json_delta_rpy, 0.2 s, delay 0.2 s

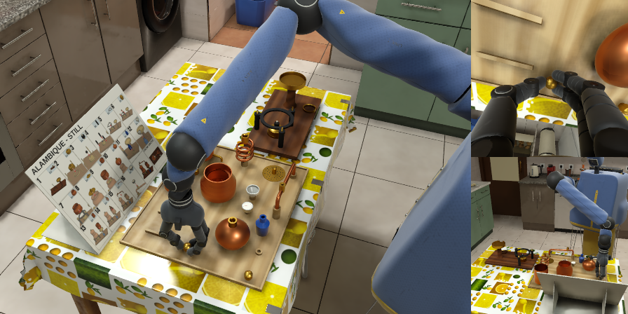R 604 344 30, 0 0 -100, -82 -58 0, 9, tips 0 -17 176, 15 13 178, -15 16 178. Base. Camera -27 792 1046, 52 -53 -67, -71 -71 0

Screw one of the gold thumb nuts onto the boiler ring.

{"arm": {"position": {"x": 0.0, "y": -0.1, "z": 26.1}, "grip": 0.00}}
